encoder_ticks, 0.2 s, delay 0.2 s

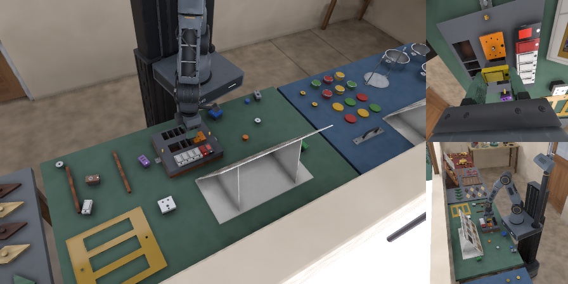R joints 41 17 140 0 23 -118, 278 -192 117, 0 1 -100, 97 -24 0, 44. Torso joints 568. Base. Camera 837 -615 919, -45 44 -78, 65 76 6
2519,2242,3639,2053,2314,704,44,568,0,0,2048

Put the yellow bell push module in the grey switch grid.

2535,2282,3629,2051,2280,671,34,568,0,0,2048
